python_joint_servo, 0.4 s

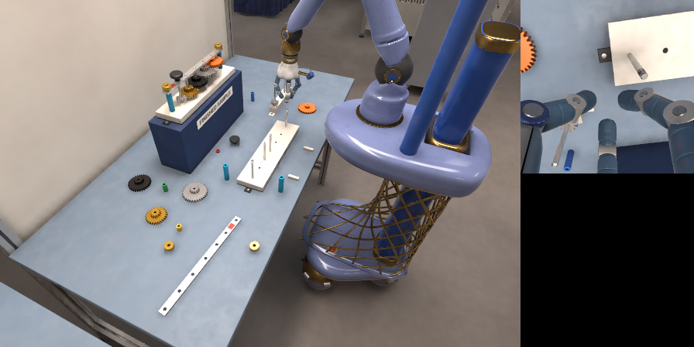R joints -6 23 -12 127 12 32 -71, 420 -22 138, 1 3 -100, 57 82 3, 24, tips 0 -20 147, 18 10 146, -17 10 147. Torso joints 590. Base. Camera 14 1005 822, 32 -62 -71, -89 -45 0
arm.servo_j([-0.109, 0.397, -0.217, 2.208, 0.213, 0.552, -1.239])
arm.gripper.move(0.024)
arm.move_thumb(0.000, -0.020, 0.147)
arm.move_index(0.018, 0.010, 0.146)
arm.move_middle(-0.017, 0.010, 0.147)
torso.move(0.590)
base.move(0.000, 0.000, 0.000)

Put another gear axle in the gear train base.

arm.servo_j([0.097, 0.522, -0.236, 2.003, 0.218, 0.642, -1.381])
arm.move_index(0.018, 0.010, 0.147)
